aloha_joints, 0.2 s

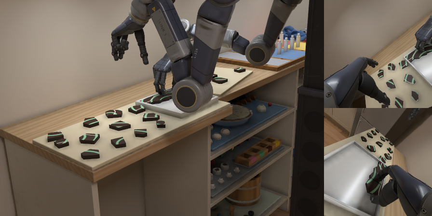R joints 4 32 -22 67 48 -86 -72, 494 -21 48, 0 3 -100, 0 100 3, 50, tips 15 15 124, 24 80 126, 7 80 126, -10 40 62, -22 40 57. L joints 26 21 -13 132 13 -115 -3, 398 248 233, 0 0 -100, -100 0 0, 96, tips 15 12 123, 23 -106 124, 6 -106 125, -10 -40 66, -21 -39 60. Torso joints 695. Base. Camera -543 1140 532, 64 -69 -34, -74 -67 -4
[0.456, 0.360, -0.219, 2.299, 0.233, -2.002, -0.057, 1.00, 0.015, 0.012, 0.123, 0.023, -0.106, 0.124, 0.006, -0.106, 0.125, -0.010, -0.040, 0.066, -0.021, -0.039, 0.060, 0.067, 0.567, -0.378, 1.176, 0.846, -1.502, -1.259, 0.52, 0.015, 0.015, 0.124, 0.024, 0.080, 0.126, 0.007, 0.080, 0.126, -0.010, 0.040, 0.062, -0.022, 0.040, 0.057, 0.695, 0.000, 0.000, 0.000]

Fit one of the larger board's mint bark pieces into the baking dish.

[0.456, 0.360, -0.219, 2.299, 0.233, -2.002, -0.057, 1.00, 0.015, 0.012, 0.123, 0.023, -0.106, 0.124, 0.006, -0.106, 0.125, -0.010, -0.040, 0.067, -0.020, -0.039, 0.060, 0.067, 0.567, -0.378, 1.176, 0.846, -1.502, -1.259, 0.52, 0.015, 0.015, 0.124, 0.023, 0.080, 0.126, 0.007, 0.079, 0.126, -0.010, 0.040, 0.066, -0.021, 0.040, 0.058, 0.695, 0.000, 0.000, 0.000]
